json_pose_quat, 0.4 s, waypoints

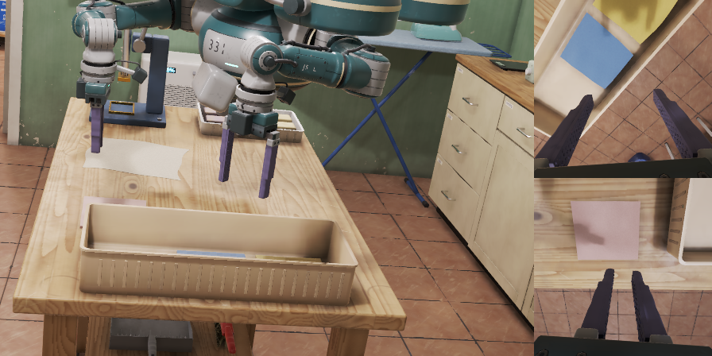R 381 -105 177, -5 0 -100, 77 64 -4, 23. L 392 282 227, 0 0 -100, 0 100 0, 80. Camera 1497 1075 752, -78 -52 -35, -60 79 14
{"right": {"position": [0.381, -0.105, 0.177], "rotation": [0.023, -0.427, -0.904, 0.009], "gripper": 0.023}, "left": {"position": [0.392, 0.282, 0.227], "rotation": [0.000, 0.000, -1.000, 0.000], "gripper": 0.080}}

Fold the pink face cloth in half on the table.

{"right": {"position": [0.372, -0.131, 0.125], "rotation": [0.037, -0.668, -0.743, 0.015]}, "left": {"position": [0.393, 0.282, 0.227]}}
